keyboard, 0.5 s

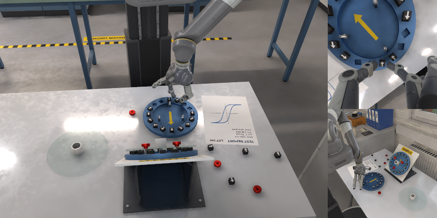R 67 816 948, -5 100 3, -73 -6 68, 23, tips 0 -24 176, 30 119 162, 0 22 178, -30 118 162. Base. Camera 1600, 0 69 73, 100 -1 0

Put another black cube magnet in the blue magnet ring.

> a1 r14 s1 q1 z5 thumb 0 -2 0 index 0 1 -1 middle 0 3 1 ring 0 1 -1
